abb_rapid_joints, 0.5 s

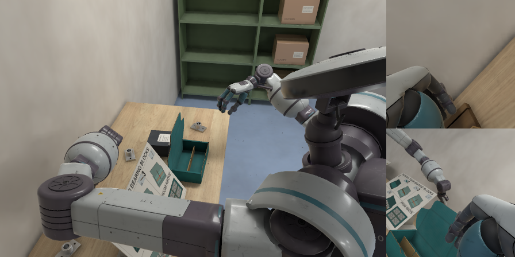R joints 30 46 16 93 111 -86 -60, 608 -445 225, 17 54 -83, 38 74 56, 28, tips 21 34 153, 30 82 155, 6 82 154. L joints 108 29 -110 81 52 -82 83, 846 209 111, -16 29 -95, -89 -46 1, 28, tips 22 -33 153, 30 -82 155, 5 -82 155. Torso joints 502. Base. Camera 8 563 1018, 49 -62 -61, -79 -62 -1
T_ROB_R: MoveAbsJ [29.5,45.6,16.3,92.9,110.8,-86.3,-59.7], vmax, fine, tool0;
T_ROB_R: g_MoveTo 27.9;
T_ROB_R: Set_thumb [21.3,34.1,153.0];
T_ROB_R: Set_index [29.8,82.4,154.5];
T_ROB_R: Set_middle [6.2,82.3,154.4];
T_ROB_L: MoveAbsJ [108.1,28.9,-109.9,80.7,52.0,-82.3,83.1], vmax, fine, tool0;
T_ROB_L: g_MoveTo 28.5;
T_ROB_L: Set_thumb [21.7,-33.4,152.8];
T_ROB_L: Set_index [30.1,-82.2,154.7];
T_ROB_L: Set_middle [5.4,-82.4,154.6];
Set_torso [502.2];
Set_base [0.0,0.0,0.0];

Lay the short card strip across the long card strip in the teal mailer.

T_ROB_R: MoveAbsJ [29.7,45.7,16.5,93.0,110.9,-86.4,-59.5], vmax, fine, tool0;
T_ROB_R: g_MoveTo 27.8;
T_ROB_R: Set_thumb [21.2,34.4,153.1];
T_ROB_R: Set_index [29.7,82.5,154.5];
T_ROB_R: Set_middle [6.2,81.8,154.6];
T_ROB_L: MoveAbsJ [104.9,29.2,-111.3,79.1,49.8,-79.9,85.0], vmax, fine, tool0;
T_ROB_L: g_MoveTo 11.0;
T_ROB_L: Set_thumb [21.8,-42.7,153.6];
T_ROB_L: Set_index [30.1,-72.8,154.7];
T_ROB_L: Set_middle [5.5,-73.4,154.7];
Set_torso [500.7];
Set_base [0.0,0.2,0.0];
